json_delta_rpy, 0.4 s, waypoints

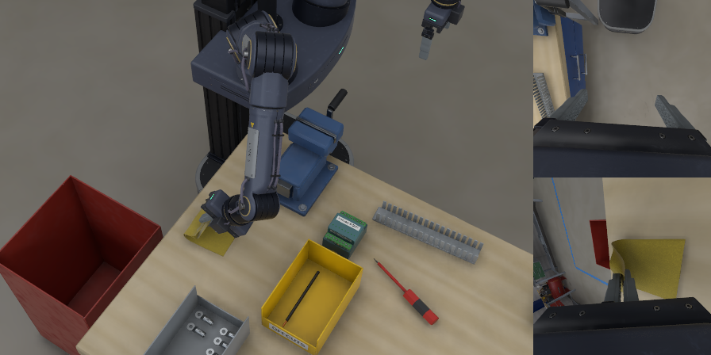R 181 -603 898, -64 -5 -77, 77 6 -64, 4. L 446 -7 1127, 0 0 -100, 0 100 0, 110. Camera 791 -1293 2411, -30 47 -83, 85 53 -1

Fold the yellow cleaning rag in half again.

{"right": {"position": {"x": 30.2, "y": 2.5, "z": -18.0}, "rotation": {"roll": 0.1, "pitch": 0.0, "yaw": -0.1}, "grip": 0.05}, "left": {"position": {"x": -0.4, "y": 0.1, "z": 0.3}}}
